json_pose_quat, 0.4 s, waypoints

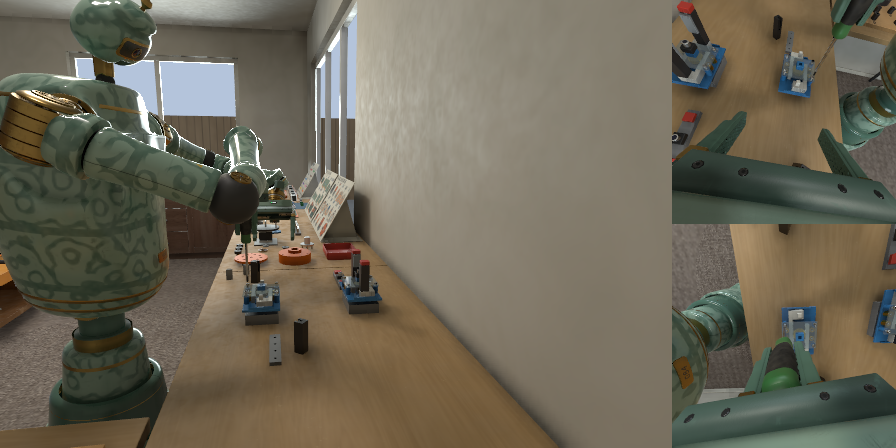R 336 63 999, -1 4 -100, 97 22 -1, 29. L 397 242 940, 0 -71 -71, -100 0 0, 100. Base. Camera 455 -958 1216, 11 97 -20, 99 -11 1
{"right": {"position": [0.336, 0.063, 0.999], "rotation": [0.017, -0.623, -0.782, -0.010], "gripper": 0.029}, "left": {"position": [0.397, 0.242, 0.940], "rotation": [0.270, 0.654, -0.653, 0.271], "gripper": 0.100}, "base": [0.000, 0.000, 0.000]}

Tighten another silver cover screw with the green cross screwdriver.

{"right": {"position": [0.335, 0.062, 0.989], "rotation": [0.016, -0.748, -0.663, -0.008], "gripper": 0.000}}
